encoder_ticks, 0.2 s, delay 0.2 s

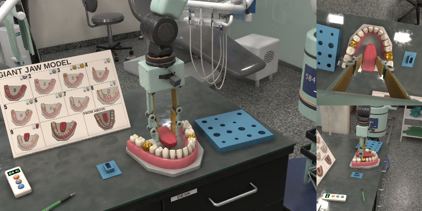R joints -3 50 102 -1 28 -86, 817 42 75, 0 -1 -100, 100 0 0, 54. Torso joints 155. Base. Camera 1235 996 689, -35 -83 -45, -91 42 -6
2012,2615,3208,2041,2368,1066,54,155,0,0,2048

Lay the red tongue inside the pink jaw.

2012,2622,3209,2041,2360,1066,45,155,0,0,2048
